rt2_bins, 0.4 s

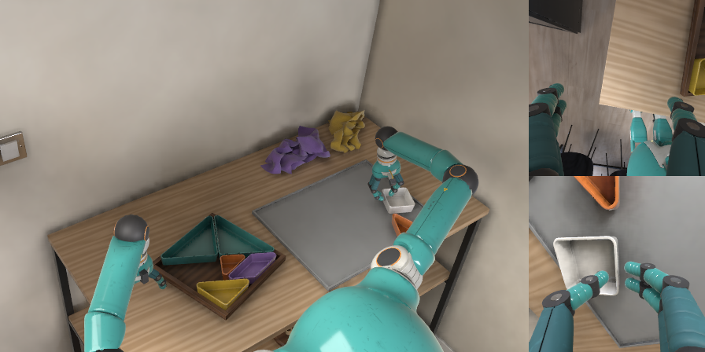R 389 -649 58, -10 -15 -98, 56 81 -18, 20, tips 0 -19 145, 12 18 147, -12 18 146. L 468 275 210, 0 0 -100, 0 -100 0, 126, tips 0 75 145, 12 -74 147, -12 -74 147. Base. Camera -380 828 1469, 50 -57 -65, -71 -70 7

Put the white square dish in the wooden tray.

0 127 126 116 128 128 128 214 128 128 128 128 128 128 128 128 128 128 128 128 128 128 128 0 128 128 128 128 128 128 128 128 128 128 128 128
